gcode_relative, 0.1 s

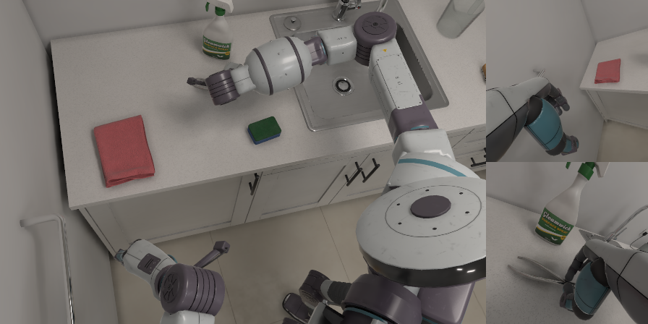R 679 -400 27, 1 -8 -100, 13 -99 8, 0, tips 24 42 134, 27 68 136, 9 54 83. L 501 249 305, -1 0 -100, -100 0 1, 60, tips 21 -18 153, 30 -98 155, 5 -98 154. Camera 322 365 1300, 13 -40 -91, -86 -50 10

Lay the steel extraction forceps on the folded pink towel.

T1 G91 G1 X0.0 Y0.0 Z5.5 A0.0 B0.0 C0.0 S0.2
T2 G91 G1 X0.0 Y0.0 Z0.0 A0.0 B0.0 C0.0 S60.6
